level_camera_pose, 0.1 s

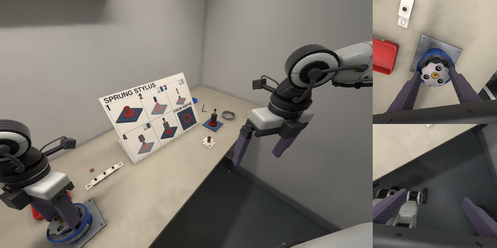R 213 330 241, 0 100 0, 97 0 22, 128. L -334 425 109, -4 98 -20, 98 0 -20, 65. Base. Head -17 40. Camera 508, 0 64 77, 100 0 0
R553582310500600500597500522128 L416606277496598480598500480065 B500500500 E500500

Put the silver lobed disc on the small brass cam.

L416606277496598480598500480075
